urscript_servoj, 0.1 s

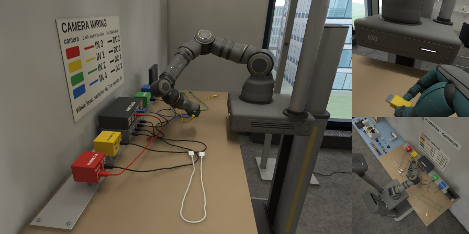R joints 17 70 59 94 139 -101 82, 329 90 76, -10 -57 -82, -99 17 0, 5, tips 14 27 105, 14 50 105, 6 38 52. Torso joints 593. Base. Camera 272 1054 495, 13 -90 -41, -99 -14 1
servoj([0.3044, 1.2207, 1.0327, 1.6341, 2.4268, -1.7664, 1.4243])
rq_move(240)
set_thumb([0.014, 0.027, 0.105])
set_index([0.014, 0.050, 0.105])
set_middle([0.006, 0.038, 0.052])
set_torso([0.593])
set_base([0.000, 0.000, 0.0000])

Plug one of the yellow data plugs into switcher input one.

servoj([0.1771, 1.2255, 1.0430, 1.5900, 2.3499, -1.8409, 1.3225])
rq_move(255)
set_thumb([0.014, 0.038, 0.101])
set_index([0.015, 0.040, 0.102])
set_middle([0.006, 0.038, 0.053])
set_base([0.000, 0.000, 0.0001])
